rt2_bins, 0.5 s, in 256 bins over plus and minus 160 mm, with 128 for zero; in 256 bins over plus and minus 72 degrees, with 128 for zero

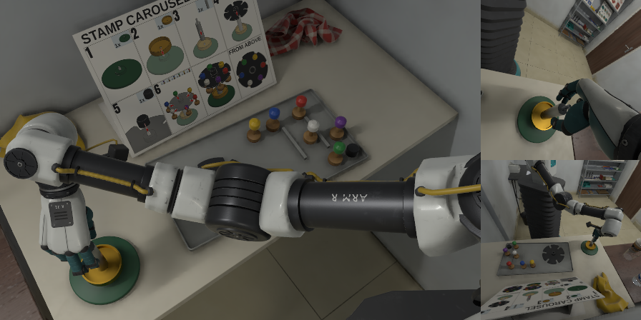R 543 -287 127, 0 0 -100, -11 99 0, 37, tips 15 21 124, 24 73 125, 6 73 125, -10 40 66, -22 39 60. Base. Camera 294 -8 885, -3 -52 -85, -100 2 2

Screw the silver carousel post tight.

0 128 128 128 128 128 128 206 127 136 128 128 120 128 128 120 128 128 128 128 128 128 128 128 128 128
